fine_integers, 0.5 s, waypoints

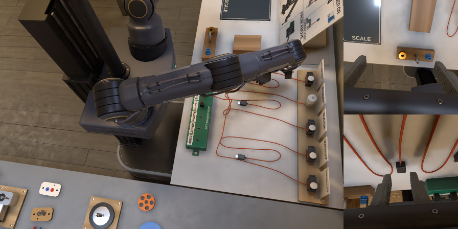R 441 64 37, -67 -1 -74, 1 -100 0, 30. L 378 306 281, 0 0 -100, 0 -100 0, 110. Base. Camera 421 -554 1009, -21 40 -89, 97 17 -15
44085,6385,3703,29260,59,-11320,2970,37844,30584,28116,31407,2,-34,11000,0,0,0

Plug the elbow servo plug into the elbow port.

43302,6286,1918,29300,50,-11205,2572,37866,30578,28110,31418,1,-16,11000,7,1,0
